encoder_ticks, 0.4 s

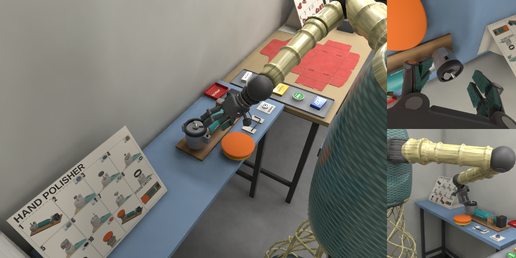R joints 85 60 66 137 26 52 -49, 597 -140 165, 58 33 -75, 32 75 58, 87. Torso joints 806. Base. Camera 162 527 929, 44 -55 -71, -80 -59 -4
3019,2735,2795,3603,2341,2636,1496,87,806,0,0,2048

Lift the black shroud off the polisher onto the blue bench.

3132,2670,2752,3538,2623,2634,1277,98,806,0,0,2048
